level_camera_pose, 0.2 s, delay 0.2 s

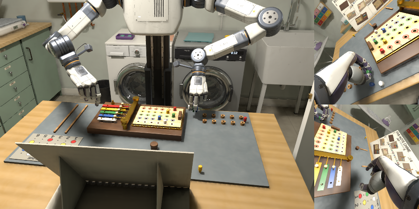R -259 468 895, 1 100 0, 78 0 -63, 30, tips 15 16 124, 15 77 125, 6 44 74, -10 40 66, -22 39 59. L 152 585 1041, 0 100 0, 14 0 99, 5, tips 15 -34 124, 24 -54 126, 6 -55 126, -10 -41 57, -21 -41 51. Base. Camera 1490, -1 48 88, 100 2 0
R435617474501600500578500437030t500500500i500500500m500500500r500500500l500500500 L538646510500600500514500599005t500500500i500500500m500500500r500500500l500500500 B500500500

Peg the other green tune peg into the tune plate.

Rm500500499 L537637510500600500514500599000t501493498i499503498m500505498r499500500
